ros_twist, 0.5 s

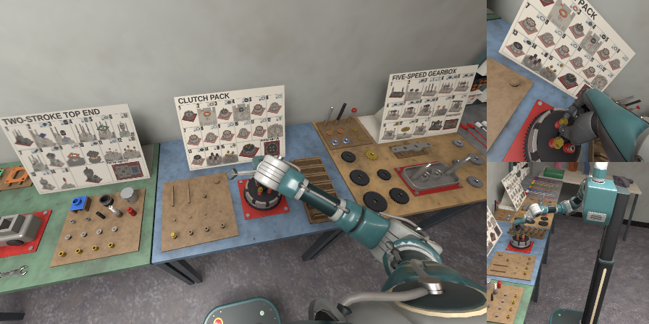R 504 -143 903, 1 -1 -100, 99 -14 1, 4, tips 15 33 124, 16 59 126, 7 44 74, -10 40 66, -21 39 60. Base. Head -11 53. Camera 126 -17 1528, 59 -11 -80, -19 -98 0

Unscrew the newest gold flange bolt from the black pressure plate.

twist: {linear: {x: -0.003, y: 0.002, z: -0.001}, angular: {x: -0.02, y: 0.03, z: 1.79}}
gripper: {position: 0.000}
thumb: {thumb_x: 0.002, thumb_y: 0.027, thumb_z: -0.008}
index: {index_x: 0.002, index_y: -0.018, index_z: -0.009}
middle: {middle_x: 0.000, middle_y: 0.000, middle_z: -0.009}
ring: {ring_x: 0.000, ring_y: 0.000, ring_z: -0.008}
little: {little_x: 0.001, little_y: 0.000, little_z: -0.007}
cmd_vel: {linear: {x: 0.000, y: 0.000}, angular: {z: 0.000}}
head: {pan: 0.00, tilt: 0.00}
